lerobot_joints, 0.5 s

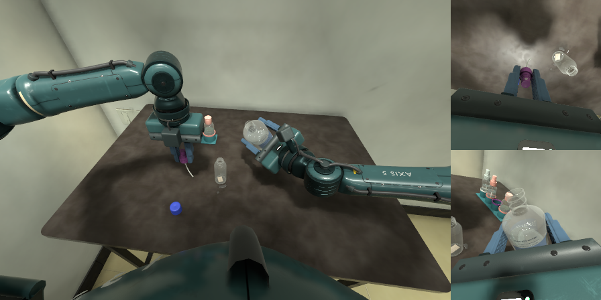R joints 77 48 -103 125 -23 -42 -116, 499 -40 129, 79 60 -13, 54 -59 60, 64. L joints 91 41 -85 114 93 -95 72, 405 139 111, 0 0 -100, -1 -100 0, 22. Torso joints 268. Base. Head 5 45. Camera 110 7 441, 70 6 -71, 9 -100 0
{"right_j1.pos": 76.8, "right_j2.pos": 48.1, "right_j3.pos": -102.7, "right_j4.pos": 124.7, "right_j5.pos": -23.4, "right_j6.pos": -42.4, "right_j7.pos": -116.4, "right_grip.pos": 58, "left_j1.pos": 91.0, "left_j2.pos": 41.1, "left_j3.pos": -84.9, "left_j4.pos": 113.6, "left_j5.pos": 93.0, "left_j6.pos": -95.0, "left_j7.pos": 72.2, "left_grip.pos": 20, "t1.pos": 267.9, "forward.pos": 0.0, "left.pos": 0.0, "turn_left.pos": 0.0, "pan.pos": 5.0, "tilt.pos": 45.0}

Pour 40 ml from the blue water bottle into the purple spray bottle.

{"right_j1.pos": 77.9, "right_j2.pos": 44.2, "right_j3.pos": -106.2, "right_j4.pos": 124.0, "right_j5.pos": -27.3, "right_j6.pos": -46.1, "right_j7.pos": -125.2, "right_grip.pos": 49, "left_j1.pos": 91.0, "left_j2.pos": 41.2, "left_j3.pos": -84.9, "left_j4.pos": 113.6, "left_j5.pos": 93.0, "left_j6.pos": -95.0, "left_j7.pos": 72.3, "left_grip.pos": 0, "t1.pos": 268.0, "forward.pos": 0.0, "left.pos": 0.0, "turn_left.pos": 0.0, "pan.pos": 5.0, "tilt.pos": 45.0}
